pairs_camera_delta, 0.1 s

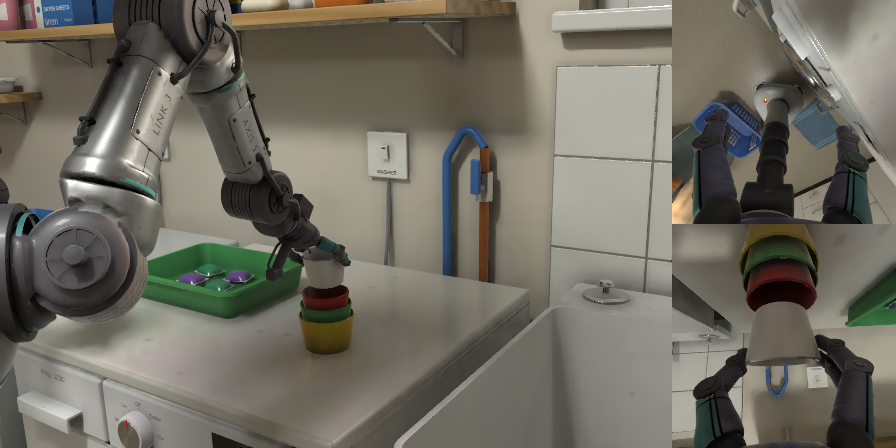R -18 44 956, 41 45 79, -86 -9 50, 50, tips 0 -33 96, 8 29 97, -8 28 97. L -413 36 875, 4 97 24, 99 -8 15, 83, tips 0 50 96, 8 -49 97, -8 -49 97. Camera 400, -4 -97 -24

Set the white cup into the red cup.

R: position x=-1 y=+2 z=+1 rotation rx=-0.1 ry=-0.1 rz=+0.0 grip=-15 thumb thumb_x=+0 thumb_y=+8 thumb_z=+0 index index_x=+0 index_y=-5 index_z=+0 middle middle_x=+0 middle_y=-7 middle_z=-1 | L: position x=+0 y=+0 z=+0
